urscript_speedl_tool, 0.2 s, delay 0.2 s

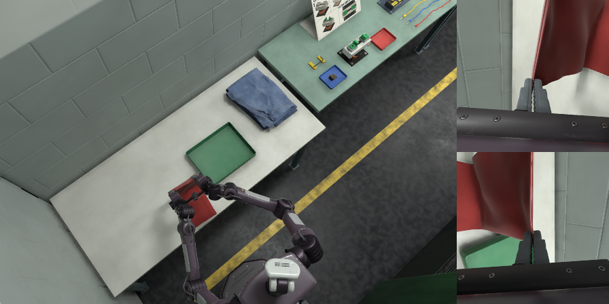R -161 1968 612, -54 63 55, -41 -77 48, 3. L -277 1963 526, -44 63 64, 39 77 -50, 3. Base. Camera 2206, 1 93 36, 100 -1 0

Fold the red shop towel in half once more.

speedl(in_tool([0.016, 0.023, -0.122, -0.36, 0.00, -0.02]), a=5) # right
rq_move(249) # right
speedl(in_tool([0.006, -0.022, -0.124, 0.37, 0.01, 0.01]), a=5) # left
rq_move(241) # left
set_base([0.000, 0.000, 0.00])
